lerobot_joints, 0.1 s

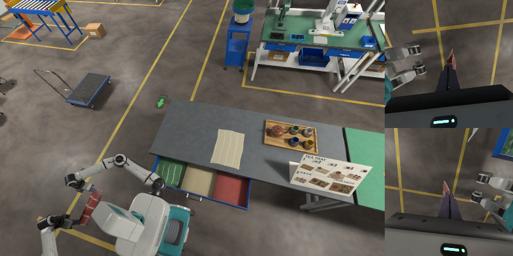R joints 109 17 -92 65 -73 99 -43, 544 -96 1008, -1 5 -100, -100 -3 0, 3. L joints 114 22 -100 70 -67 95 -40, 537 118 1006, 0 -5 -100, 100 4 0, 3. Torso joints 281. Base. Camera -336 -73 2284, 21 -48 -85, -96 -27 -8
{"right_j1.pos": 109.2, "right_j2.pos": 17.5, "right_j3.pos": -91.9, "right_j4.pos": 64.8, "right_j5.pos": -72.9, "right_j6.pos": 99.3, "right_j7.pos": -43.0, "right_grip.pos": 2, "left_j1.pos": 114.0, "left_j2.pos": 21.6, "left_j3.pos": -100.0, "left_j4.pos": 69.8, "left_j5.pos": -66.9, "left_j6.pos": 94.7, "left_j7.pos": -40.2, "left_grip.pos": 3, "t1.pos": 281.1, "forward.pos": 0.0, "left.pos": 0.0, "turn_left.pos": 0.0}

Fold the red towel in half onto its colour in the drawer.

{"right_j1.pos": 109.2, "right_j2.pos": 17.5, "right_j3.pos": -91.9, "right_j4.pos": 65.0, "right_j5.pos": -72.9, "right_j6.pos": 99.3, "right_j7.pos": -42.9, "right_grip.pos": 0, "left_j1.pos": 114.1, "left_j2.pos": 21.7, "left_j3.pos": -100.0, "left_j4.pos": 70.1, "left_j5.pos": -66.9, "left_j6.pos": 94.6, "left_j7.pos": -40.1, "left_grip.pos": 2, "t1.pos": 281.1, "forward.pos": -45.9, "left.pos": 0.0, "turn_left.pos": 0.1}
